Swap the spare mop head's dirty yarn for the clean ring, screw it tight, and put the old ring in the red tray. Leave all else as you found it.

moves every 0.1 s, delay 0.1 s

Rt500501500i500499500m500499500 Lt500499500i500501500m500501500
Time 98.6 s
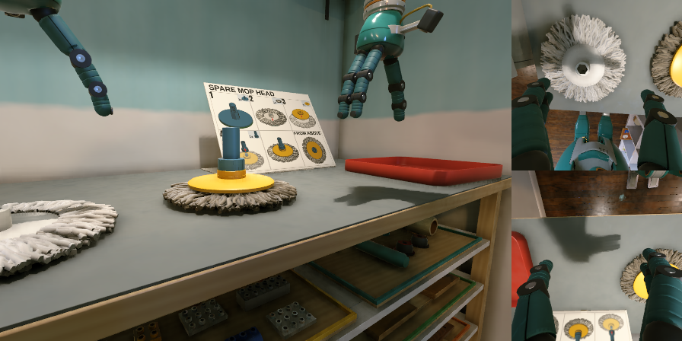C508 R551490356500600500417500444126t500425646i512574647m488574647e606459314 L439491314500600500583500556126t500575645i512426647m488426647e398448254

R497500500t500503501i500498501m500498501 L501501502501500499500t500496501i500503501m500503501
R493499500500501500500t500507503i500494502m500494502 L503502504502500497500t500486505i500511504m500511504
R488498501500503500500t500502501i500498501m500498501 L506503507503500495500t500495500i500505500m500505500
R484498501500504500500t500512503i500491502m500491502 L509504510505500493500t500497499i500504499m500504499
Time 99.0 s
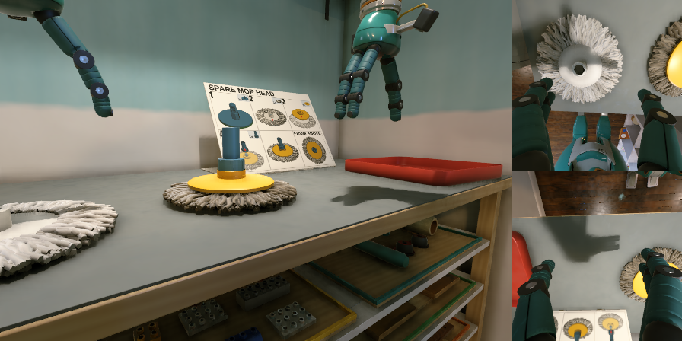C508 R548490356500600500416500446123t500430647i512570648m488570648e605455315 L440492316504600503583495556116t500566648i512433649m488433649e397449254

R480497501500504500500t500500498i500499499m500499499 L511506513506500491500t500496497i500506498m500506498
R476496502500504500500t500501498i500498499m500498499 L512507514507500490500t500493499i500508499m500508499
R475496502500504500500t500500498i500500499m500500499 L513506515507500490500t500491499i500510499m500510499
R475496501500504501500t500507501i500495501m500495501 L513506515507500490500t500492499i500510499m500510499
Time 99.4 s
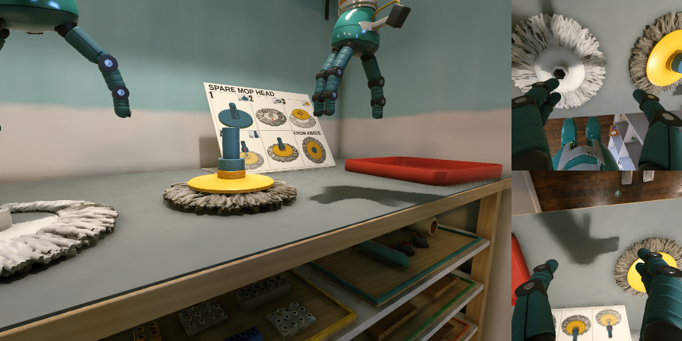C508 R538489357501600500413501451117t500433646i512567648m488567648e598441314 L446494322518598512581478554102t500560646i512441647m488441647e396454254

R475496501500505501500t500502499i500499499m500499499 L514507515507500489500t500493500i500511500m500511500
R475496502500505501500t500503499i500492499m500492499 L514507515507500489500t500494500i500512500m500512500
R475496502501505500500t500507498i500492498m500492498 L514507515507500489500t500494500i500513500m500513500
R476497502501504500500t500507500i500495500m500495500 L514507516508500489500t500493500i500512500m500512500
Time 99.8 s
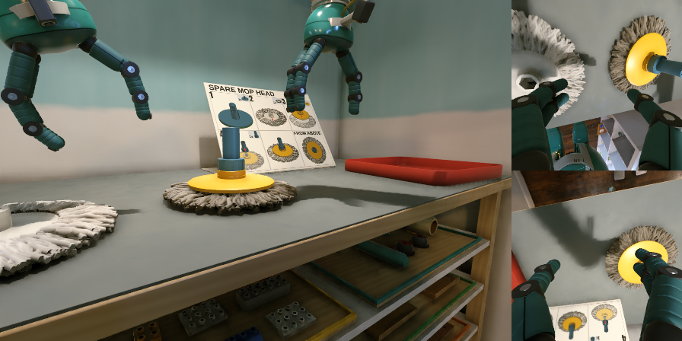C508 R527487357501600500409501458104t500438646i512559647m488559647e587430314 L452497329533592522576460551081t500553646i512454647m488454647e395461254

R475497502500504501500t500508501i500496501m500496501 L514507516508500490500t500492500i500512500m500512500
R475497502500505501500t500498500i500497500m500497500 L514508516507500490500t500492500i500512500m500512500
R475498502500505500500t500505499i500492499m500492499 L515509516507500489500t500491500i500512500m500512500
R475500502500504500500t500499500i500500499m500500499e477494504 L516510516507500489500t500491500i500512500m500512500
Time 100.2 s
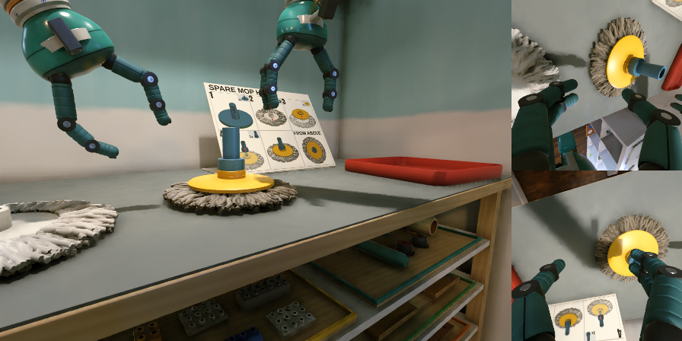C508 R517486358500600500407500464095t500443646i512555647m488555647e579425314 L458500336545584530570445546061t500545646i512466647m488466647e395467255

R475501502500504501500t500511500i500493500m500493500e480500507 L517510517508500489500t500489500i500512500m500512500
R476501503500505501500t500504500i500495500m500495500e481502507 L517510518508499490500t500488500i500512500m500512500
R475500503500505500500t500510500i500495500m500495500e479502507 L518511517507499490500t500488500i500512500m500512500
R475500502500505500500t500507500i500496500m500496500e479503507 L518511517507500489500t500491500i500507500m500507500
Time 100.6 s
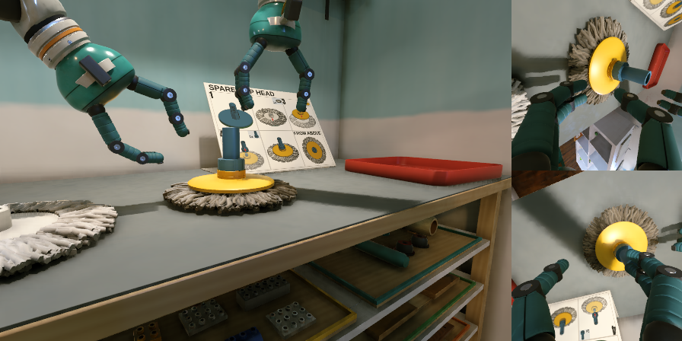C508 R505486359500600500404500471081t500451646i512548647m488548647e566424317 L467505344559570540558429539032t500531646i512482647m488482647e397478257

R475500502501505500500t500508500i500495500m500495500e480504506 L518512517507500490500i500505500m500505500
R476500503501505500500e480507507 L519513516506500492500t500494500i500505500m500505500
R477500503500504501500t500504500i500495500m500495500e483513511 L518512513504500494500t500494500i500505500m500505500
R479501502500503501500t500499500i500495500m500495500e488521515 L515513511502500496500t500494500i500506500m500506500
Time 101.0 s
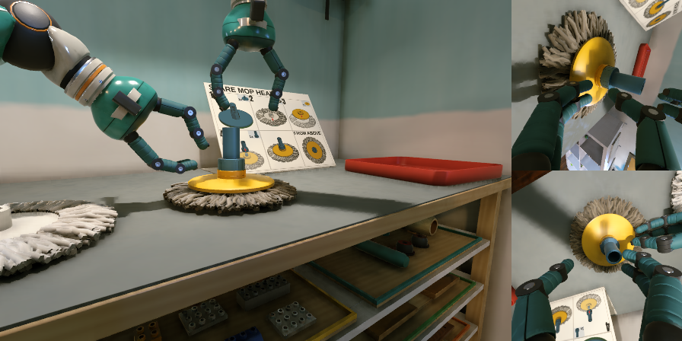C508 R494486360500600500402500478069t500458646i512544647m488544647e558427321 L475510351567559545549419533018t500523646i512488647m488488647e402487259

R484501501500503500500t500503500i500495500m500495500e492523515 L511511509t500494500i500506500m500506500
R490501501t500503499i500498500m500498500e495521512 L508509506t500494500i500506500m500506500
R495500501500501500500t500512498i500492499m500492499 L504505503t500494500i500505500m500505500
Rt500501500i500499500m500499500e499506503 Lt500494500
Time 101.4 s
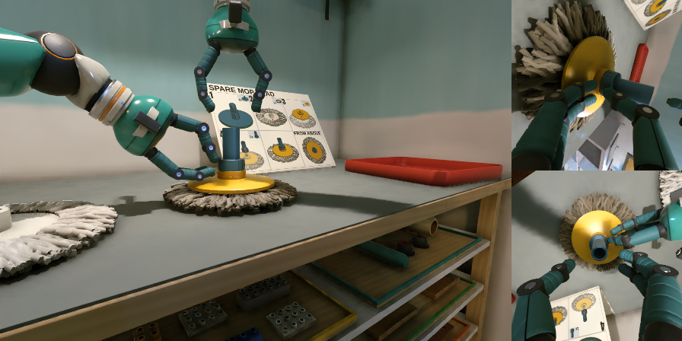C508 R489487361500600500402500481062t500460646i512540647m488540647e555435325 L479514354568557545548418532006t500516646i512493647m488493647e406490261

Rt500509499i500492499m500492499 Lt500495500
R500500500t500495500i500501500m500501500 Lt500494500
Rt500496500 Lt500494500
L499499499502501501500t500495500
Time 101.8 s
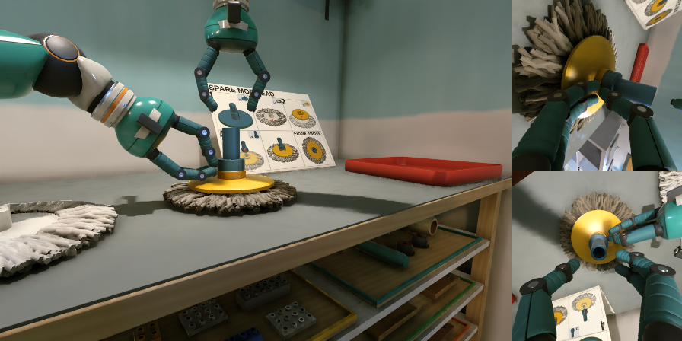C508 R489486361500600500402500481053t500465645i512535646m488535646e555436326 L479514354568557545548418532000t500510646i512496647m488496647e406490261

L498498499504502502500t500496498i500504498m500504498
L497497498507504503500t500489494i500509495m500509495
L497496497509506504500t500483491i500514493m500514493
L496495497511508504500t500475483i500520488m500520488
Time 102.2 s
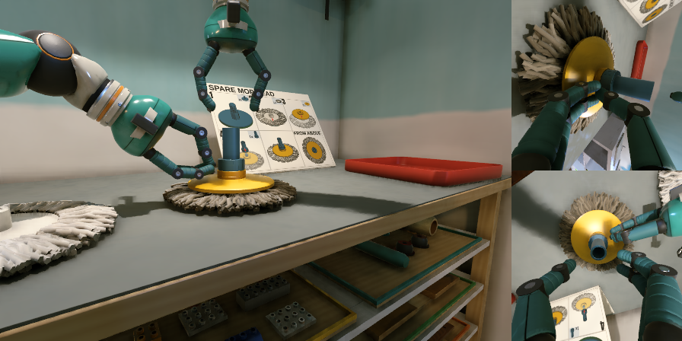C508 R489486361500600500402500481059t500461645i512537646m488537646e555436326 L478513353568556547552418523000t500505644i512498646m488498646e405490260

L496494497513509505500t500476484
L495494496513509506500
L495494496513509506500t500479486
L496495496513509506500t500482489i500515492m500515492
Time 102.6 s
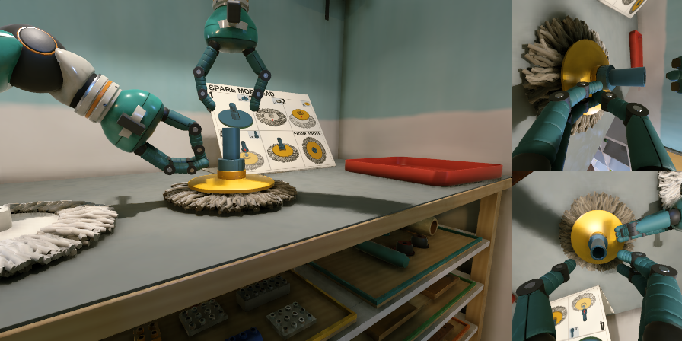C508 R489486361500600500402500481059t500461645i512537646m488537646e555436326 L476510351570553548561421497000t500502642i512500644m488500644e402492258

L496496497514509506500t500491496i500506497m500506497
L496497498514509506500t500509502i500489501m500489501
L498498498513509506500t500511503i500489502m500489502
L500498499513508506500t500512502i500487501m500487501
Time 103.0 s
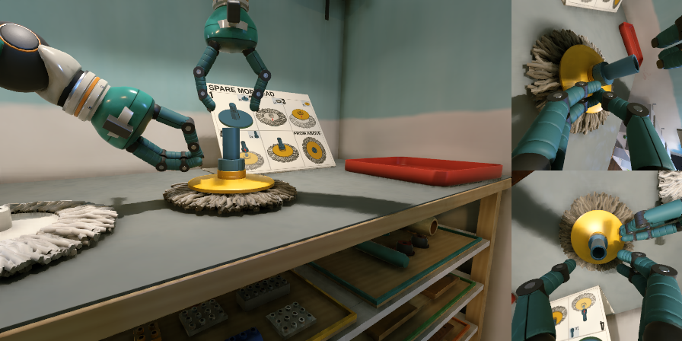C508 R489486361500600500402500481059t500461645i512537646m488537646e555436326 L474508351572550549566429476000t500505643i512496645m488496645e400493256

L500500500514508506500t500513502i500488502m500488502
L500502500514508507500i500491501m500491501
L501502501514508507500t500510500i500490500m500490500
L502502501514508507500t500506500i500493500m500493500
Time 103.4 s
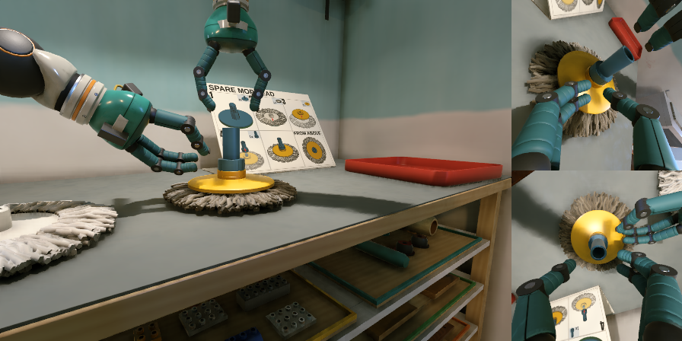C508 R489486361500600500402500481059t500461645i512537646m488537646e555436326 L474509351573546550568445452021t500520646i512482647m488482647e401496255

L502503501514508506500t500509500i500491500m500491500
L502503501514508506500t500506500
L502503502514507506500t500508500i500492500m500492500
L503503502514507507500t500506500i500493500m500493500
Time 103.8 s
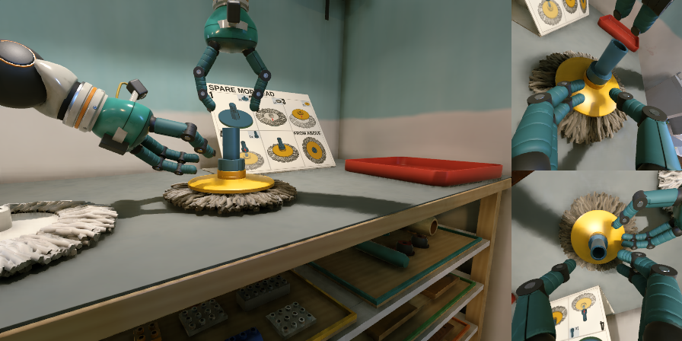C508 R489486361500600500402500481059t500461645i512537646m488537646e555436326 L475510351575542551566464434038t500529646i512473647m488473647e402500254

L503505502514507507500t500508500i500492500m500492500
L504505503513507506500i500493500m500493500
L505506503513507506500t500508500i500492500m500492500
L506507504513506507500t500506500i500493500m500493500
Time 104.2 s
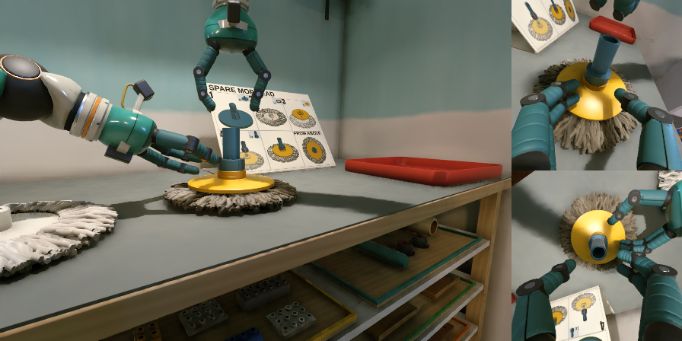C508 R489486361500600500402500481059t500461645i512537646m488537646e555436326 L477511352576540551561482423052t500535646i512466647m488466647e403502255

L506507504512506507500t500508500i500493500m500493500
L505506504511505506500t500507500i500493500m500493500
L505506504510504505500t500508500i500494500m500494500
L504505503507503504500t500507500i500493500m500493500
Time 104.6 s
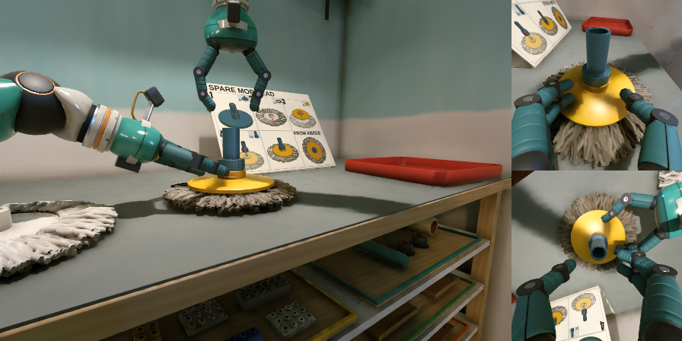C508 R489486361500600500402500481059t500461645i512537646m488537646e555436326 L479515354577538552555505416071t500545646i512457647m488457647e407506255

L503503502505503503500t500513500i500486500m500486500
L502502501t500512500i500487500m500487500
hold
hold
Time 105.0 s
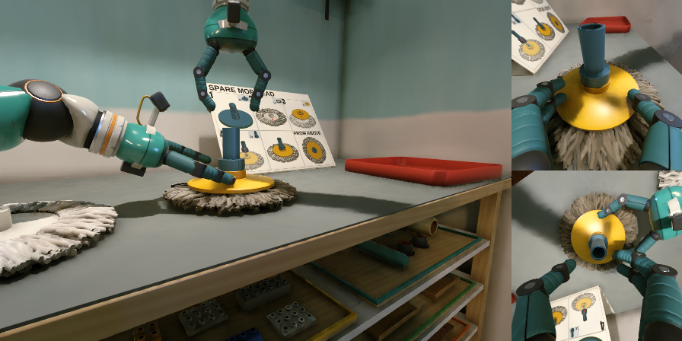C508 R489486361500600500402500481059t500461645i512537646m488537646e555436326 L480516355577538552552510415095t500557646i512445647m488445647e408506256

hold
hold
hold
L500503500
L500506500
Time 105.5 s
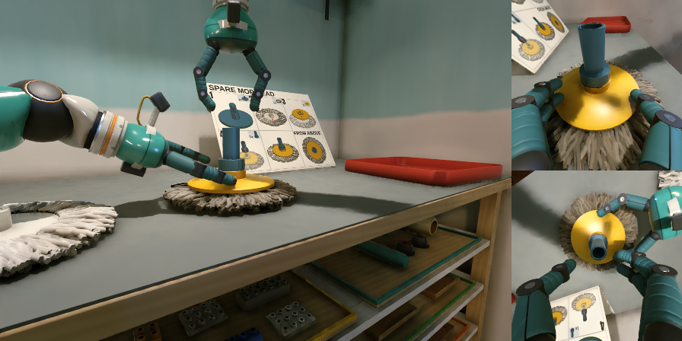C508 R489486361500600500402500481059t500461645i512537646m488537646e555436326 L480516355577538552552510415099t500559646i512443647m488443647e408506256

L500507500
L500509500
L500509500
L500510500m500499500
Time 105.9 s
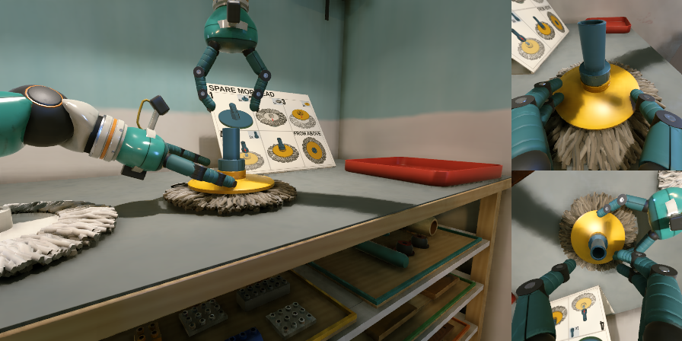C508 R489486361500600500402500481059t500461645i512537646m488537646e555436326 L480517355577537552552509415099t500559646i512443647m488443647e409507256

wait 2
L500510500t500501500
Lt500501499
Lm500499499
hold
R500502501t500501500 L500510500500500502500
R499505501500502500500
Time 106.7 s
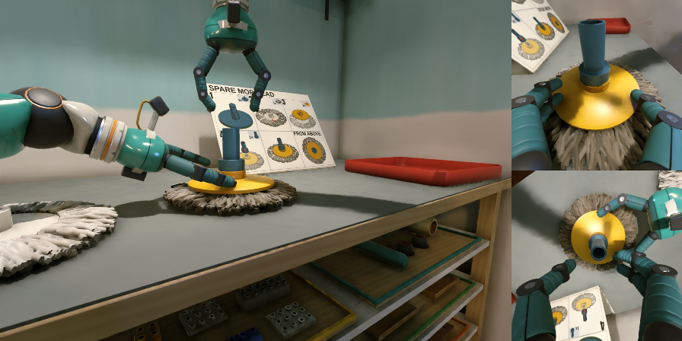C508 R489486361500600500402500481059t500461645i512537646m488537646e555436326 L480517355578536552552509415099t500559645i512443647m488442646e409508256

R500509501500504500500i500499500m500499500 L499511500
R500513501500505500500t500505500i500496500m500496500
R500517501500506501500t500501500i500499500m500499500 Lt500501501m500500501
R499520501500507501500t500508500i500494500m500494500
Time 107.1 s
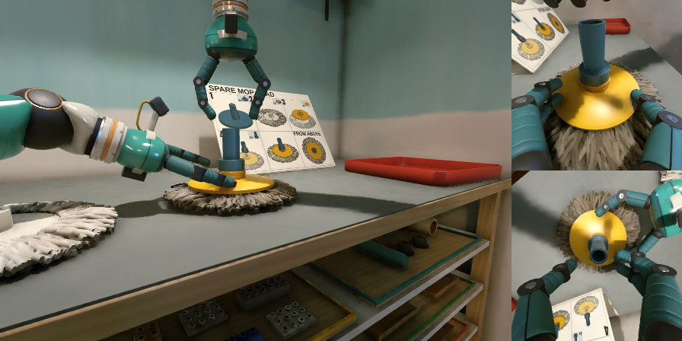C508 R489492361500600500401500488054t500464645i512535646m488535646e555437327 L480517355578536552552509415099t500559645i512443647m488442646e409508256

R499522501500507500500t500501500i500499500m500499500
R499522502500508500500t500505500i500496500m500496500 L500511500
R499521502499508500500t500499500i500500501m500500501
R500518502499507500500e501508503
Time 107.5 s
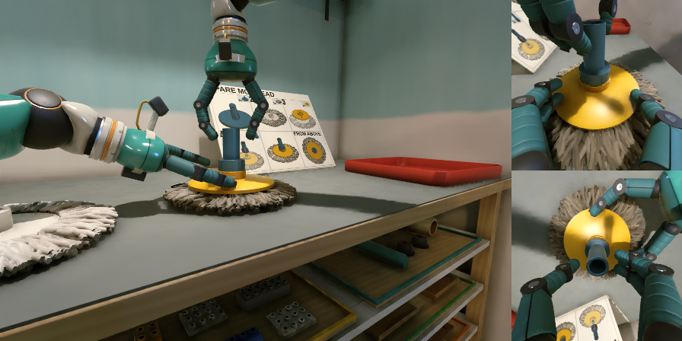C508 R489500361500600500400500498049t500467645i512533646m488533646e556439328 L480517355578536552552509415099t500559646i512443647m488442647e409508256

R500515501500505500500
R500511501500504500500
R500507501i500500499m500500499 Lm500499500
R500504501500501501500
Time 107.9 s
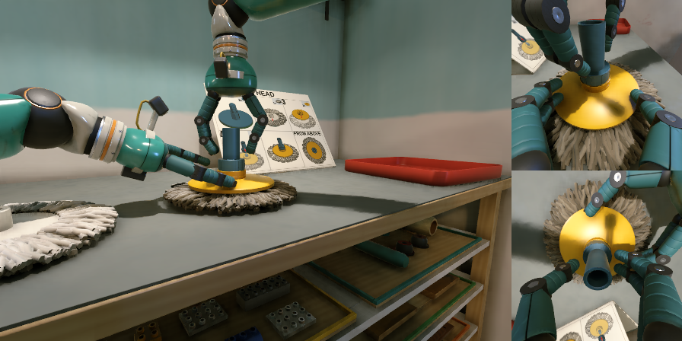C508 R489505361500600500400500506050t500466645i512533647m488533647e556441329 L480517355578536552552509415099t500559646i512443647m488442647e409508256

hold
Lt500502500
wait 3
R500501502
hold
hold
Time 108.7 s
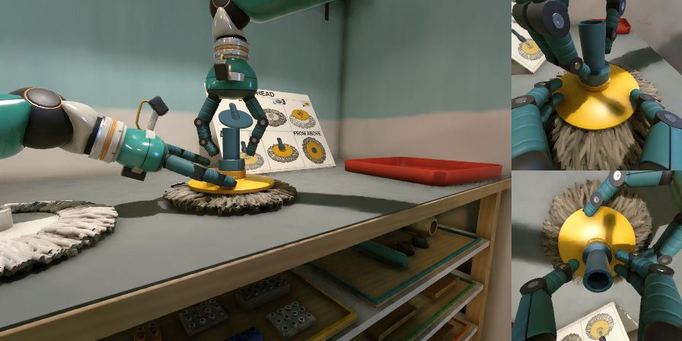C508 R489506362499600500400499506050t500466645i512533646m488533646e556441329 L480517355578536552552509415099t500559646i512443647m488442647e409508256

Rt500501500i500499500m500499500
Rt500505500i500495500m500495500
hold
Rt500505500
Rt500505500i500495500m500495500
Rt500505500 Lt500502499
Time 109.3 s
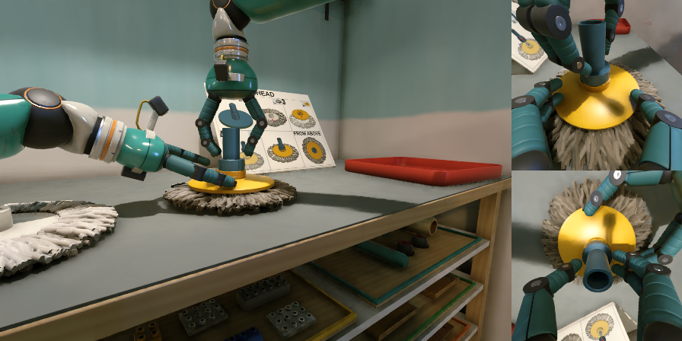C508 R489506362499600500400499506042t500470645i512529646m488529646e556441329 L480517355578536552552509415099t500559646i512443647m488442647e409508256

Rt500505500i500496500m500496500 Lm500499499
Rt500505500i500496500m500496500
Rt500505500i500496500m500496500
Rt500505500i500496500m500496500 Lt500502500
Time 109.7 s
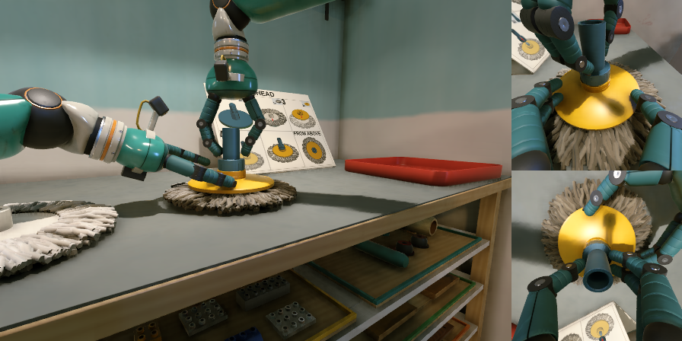C508 R489506362499600500400499506030t500477645i512524646m488524646e556441329 L480517355578536552553509415100t500559645i512443647m488442646e409508256

Rt500505500i500496500m500496500
Rt500499500i500496500m500496500
Rt500499500i500501500m500496500 Lm500499501
Ri500501500m500496500
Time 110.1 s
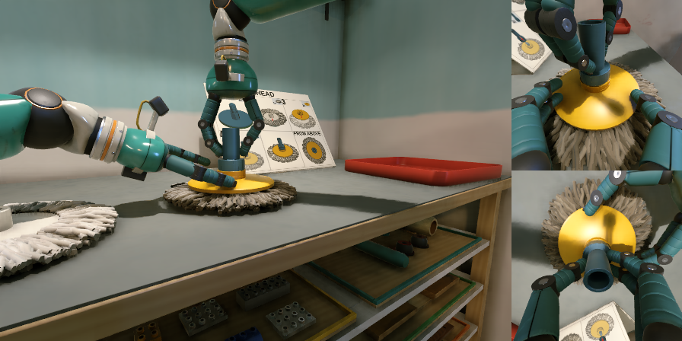C508 R489506361499600500400499506026t500478646i512522647m488519646e556441329 L480517355578536552552509415100t500559645i512443647m488442646e409508256

Rm500496500 Lt500502501
Rt500503499i500498500m500499500
Rt500511496i500492498m500494498
Rt500515494i500489496m500491496
R500501501500499500500i500489497m500490496 Lm500499500
R499500500500498500500t500516494i500488496m500488496 Lm500500499
R499500499500497500500t500519492i500485495m500486495 Lm500500499
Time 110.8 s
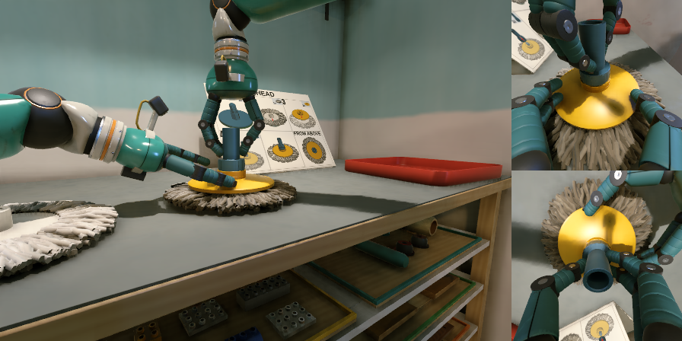C508 R489506362499600500400499505022t500480645i512520646m488517646e556441329 L480517355578536552552509415100t500559646i512443647m488442647e409508256

R499500499500497500500 Lt500502499m500500499
R500500500500497500500t500522491i500483494m500485494 Lm500500501
Rt500524489i500481493m500483493 Lm500500501
Rt500527487i500479492m500480492
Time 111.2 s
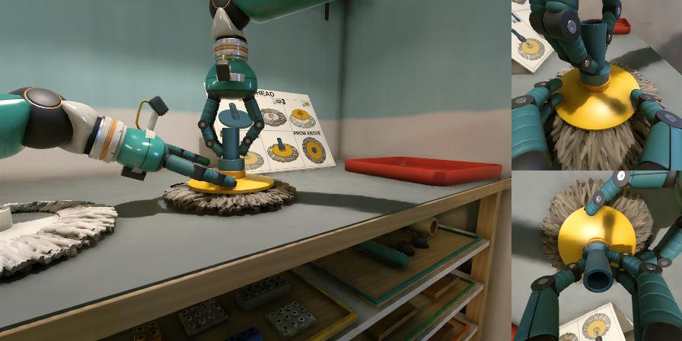C508 R489506361499600500400499501020t500481645i512520646m488516646e556441329 L480517355578536552553509415100t500560645i512443647m488442646e409508256

Rm500480491
Ri500478491
R499500499500498500500
R499500499500496500500 Lt500501500
R499500500499495500500
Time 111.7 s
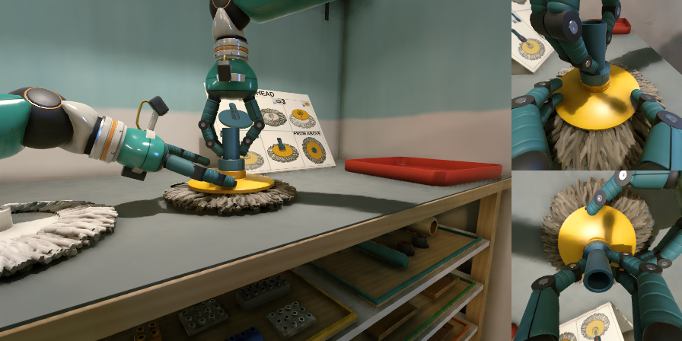C508 R489506361499600501400499499020t500481645i512520646m488516646e556441329 L480517355577536552553509416100t500560645i512443647m488442647e409508256

R500500500499494500500
hold
hold
R500500499500496499500
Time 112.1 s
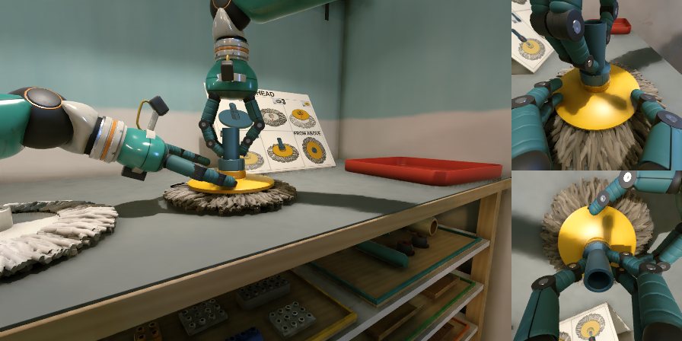C508 R489506361499600500400499495020t500481645i512520646m488516646e556441329 L480517355577536552553509416100t500560645i512443647m488441647e409508256

R500500499500494499500 Lm500501501
R500500499500493500500
R500500499500494500500 Lt500500501
Lm500501500
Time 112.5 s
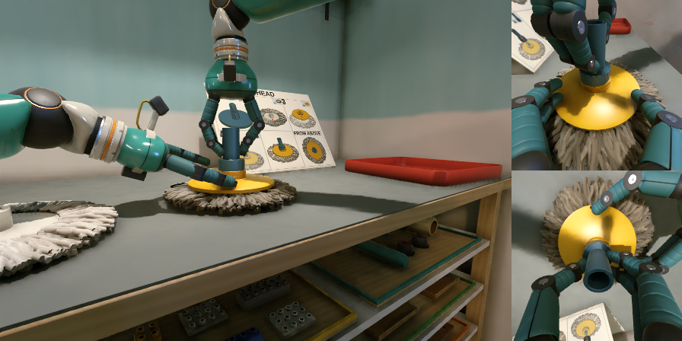C508 R489506361499600500401499488020t500481645i512520646m488516646e556441329 L480517355577536552553509416100t500560645i512443647m488442647e409508256

R500500499499497500500
Lm500501500
Lt500499500
hold
R500500499500496500500
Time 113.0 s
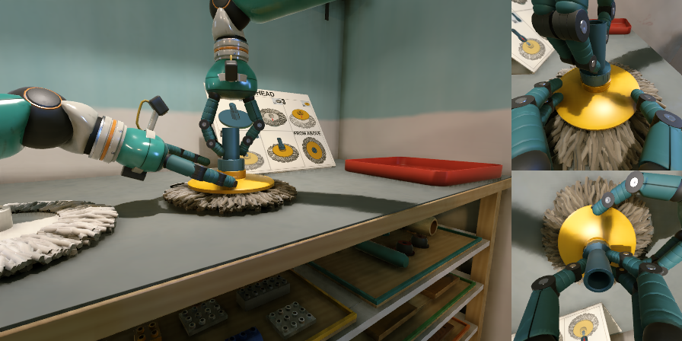C508 R489506361499600500401499486020t500481645i512520646m488516646e556441329 L480517355577536552553509416100t500560646i512443647m488442647e409508256

R500500499500493500500
R500500500500492499500
R500500500500492499500
R500500500500492500500 Lt500498500
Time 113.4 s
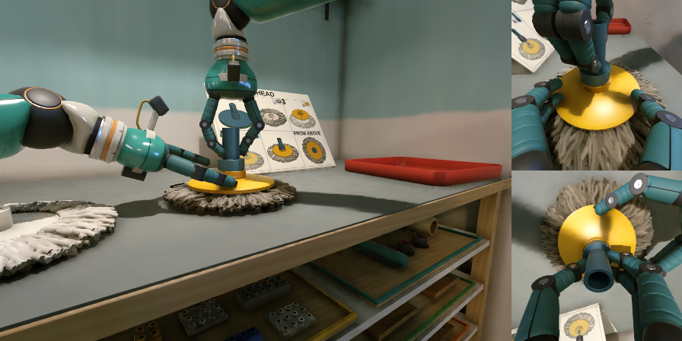C508 R489506361500600500402500479020t500481645i512520646m488516646e556441329 L480517355577536552553509416100t500560646i512443647m488442647e409508256

R501500500499492500500
hold
Lt500498500m500502500
hold
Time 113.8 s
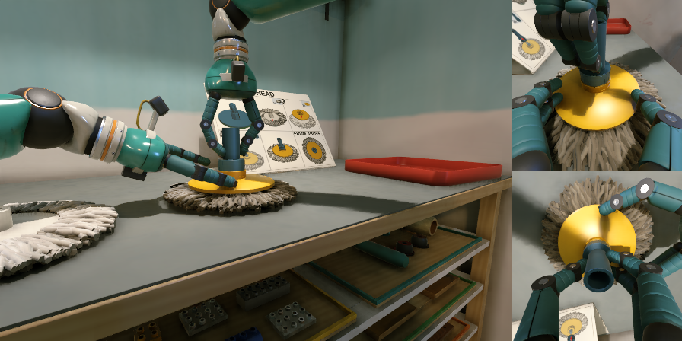C508 R489506361500600500404499472020t500481645i512520646m488516646e556442329 L481517355577536552553509416100t500560645i512443647m488441646e409508256

hold
R500500500500496500500
R500500500500493500500
R500500500500492500500e502503501
R500500499500492500500 Lm500503501
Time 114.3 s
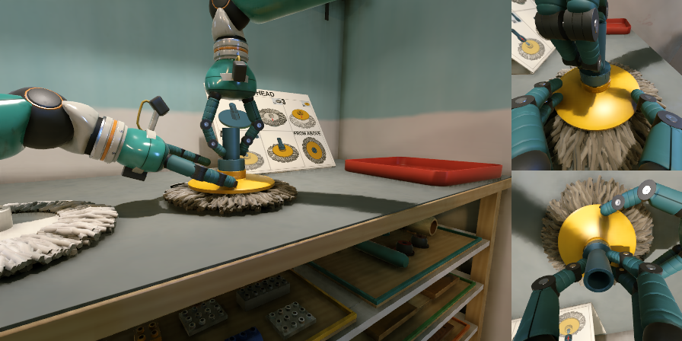C508 R489506361499600500406499467020t500481645i512520646m488516646e556442329 L481517355577536552553509416100t500560645i512443647m488441646e409508256

R500500499500492500500 Lt500497501
R500500500500493500500
R500500500500495500500
hold
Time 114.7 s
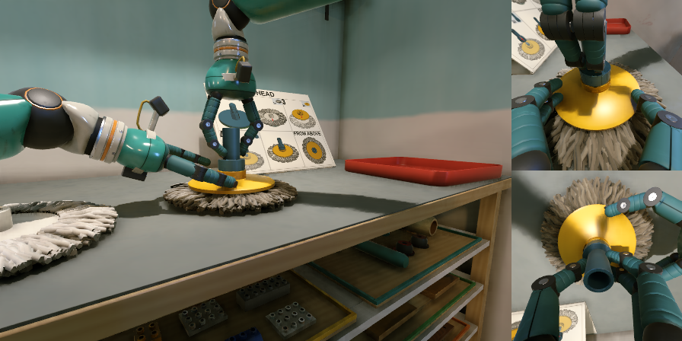C508 R489506361499600500409499458020t500481645i512520646m488516646e556442329 L481517355578536552553509415100t500560645i512443647m488442646e409508256

hold
R500500500500489499500
R500500500500477499500 Lt500496501
R500500500500465500500e501504501 Lt500496500m500503501
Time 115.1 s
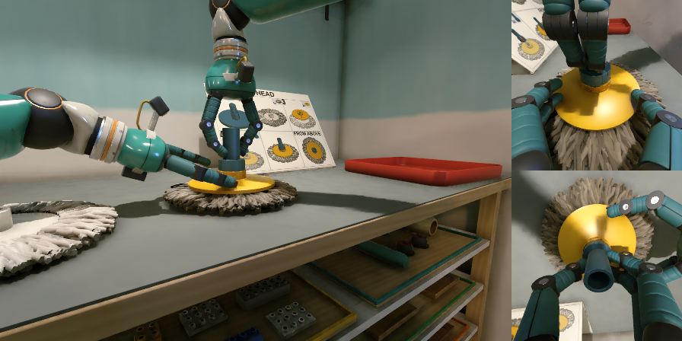C508 R488506361500600500415500448020t500481645i512520646m488516646e556442329 L481517355578536552553509415100t500560645i512443647m488442646e409508256

R499500499500455500500
R499499499500451500500
R499499499500450500500e501504502
R500499499500450500500
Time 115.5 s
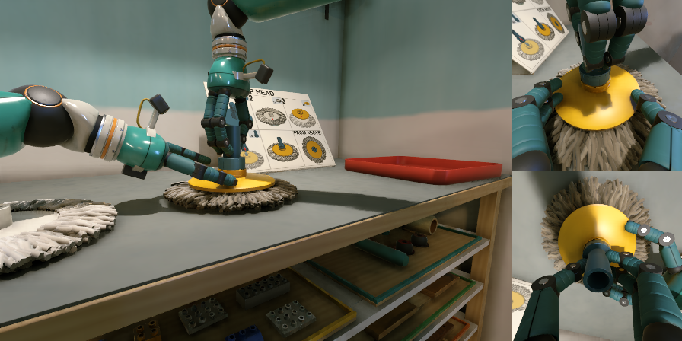C508 R488505361499600500464500407020t500481645i512520646m488516645e556443330 L481516355578536552552509415100t500560645i512443647m488442647e409507256

R500500499500450500500 Lt500495501
R500500499500450500500e501504501 L498510500
R501500499500450500500
R501499499500450500500 Lm500504500
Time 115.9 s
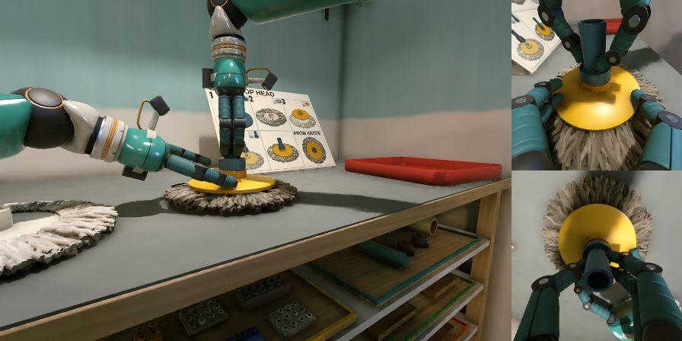C508 R488506360499600500528500404020t500481645i512520646m488516645e556445330 L481517355578536552552509415100t500560645i512443647m488441647e409508256

R501499499501450500500e502503502 L498511501t500495501
R501500499501450500500
R502500500500451500500
R502500500500460500500e502503501
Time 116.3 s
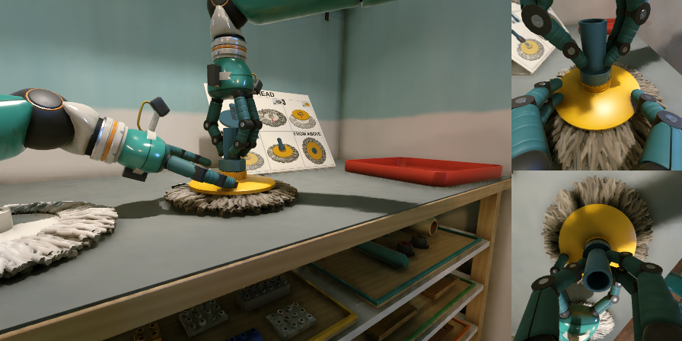C508 R488506360499600500590501456020t500481645i512520646m488515645e557447330 L481517355578536552552509415100t500560645i512443647m488442646e409508256

R501500500500472500500
R501500501500485500500
Lt500494502
Lm500504501
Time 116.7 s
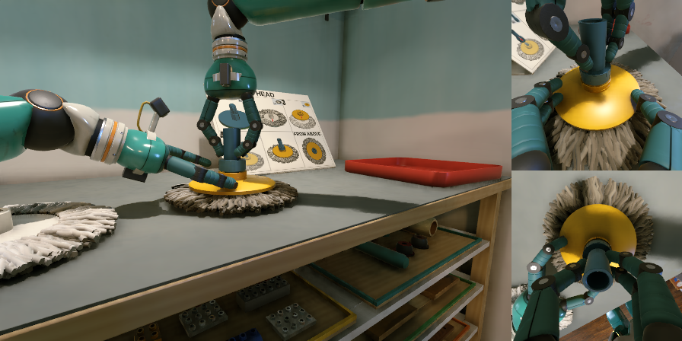C508 R488506360499600500600501491020t500481645i512520646m488515645e558447331 L481517355578536552552509415100t500560645i512443647m488442646e409508256

hold
R501500501500498500500 Lt500494501
R501500501500490500500
R501500501500480500500
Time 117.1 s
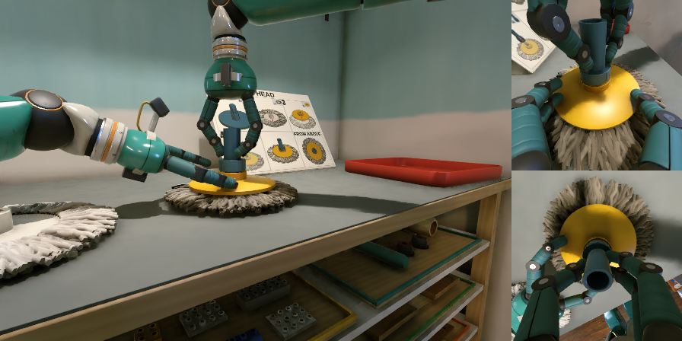C508 R488506360499600500600501494020t500481645i512520646m488515645e558447331 L481517355578536551552509415100t500559646i512443647m488442647e409508256

R501500501500467500500e501504501 Lt500494500
R502500501500457500500
R502500501500454500500t500523489i500479492m500483493
R502500501500453500500t500519492i500483494m500487495
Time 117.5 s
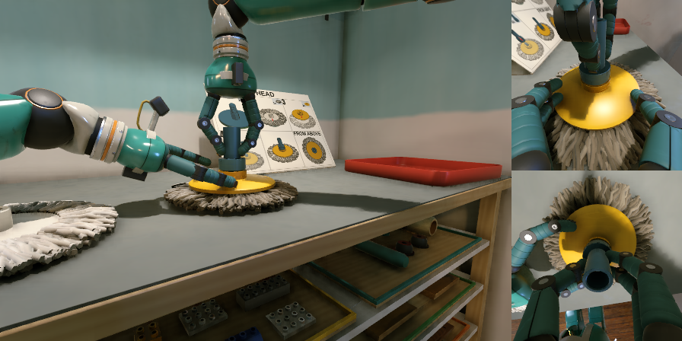C508 R489506360500600500585500552020t500481645i512520646m488515645e558448331 L481517355578536552552509415100t500559646i512443647m488442647e409508256

R501500502500452500500t500522491i500481493m500485494
R501500502500452500500t500519492i500483494m500487495
R501500502500453500500i500484494
R501500502500453500500t500518492m500488495
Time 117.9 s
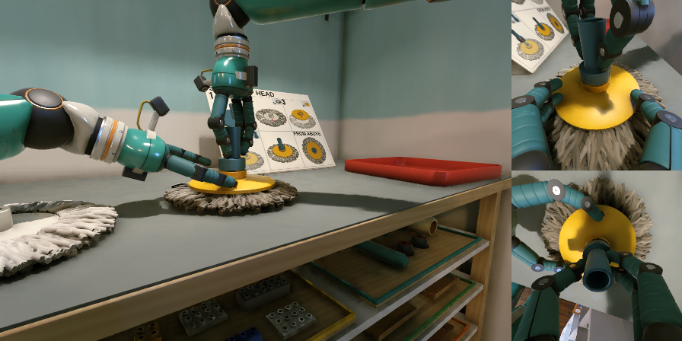C508 R489506360500600500530500595020t500481645i512520646m488515645e558448331 L481517355578536552552509415100t500559645i512443647m488442647e409508256

R500500502500452500500t500518493
R500500502500452500500 Lm500505501
R500500502500452500500 Lm500505500
R499500502500454500500
